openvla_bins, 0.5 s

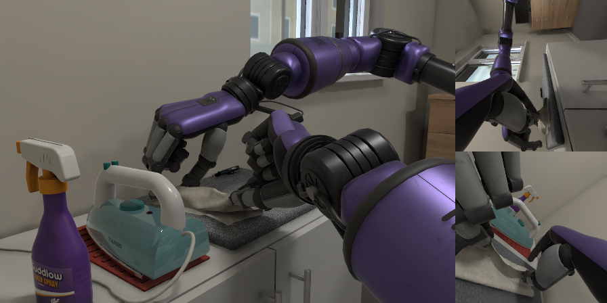R -125 82 862, -39 90 20, -74 -17 -65, 16, tips 27 51 217, 27 113 219, 11 76 128, -17 70 114, -37 69 103. L 30 77 768, -65 36 67, -47 50 -73, 0, tips 26 -70 216, 30 -92 217, 11 -79 109, -18 -75 98, -38 -73 89. Camera 1112, -1 -98 -20

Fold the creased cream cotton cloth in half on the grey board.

127 128 129 131 128 128 23 128 131 128 128 127 128 128 128 129 128 128 128 128 127 128 128 128 128 128 128 128 0 128 128 128 128 128 128 128 128 128 128 128 128 128 128 128
